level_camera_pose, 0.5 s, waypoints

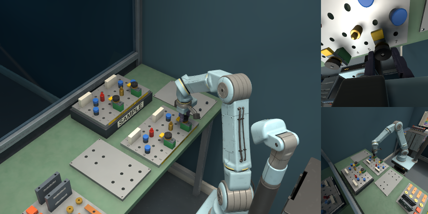R 143 1119 1210, 1 100 0, 67 -1 74, 35. Base. Camera 2070, 2 66 75, 100 -4 0
R536780552501600500567499574035 B500500500

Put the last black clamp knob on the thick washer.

R535780557500600500596500471027
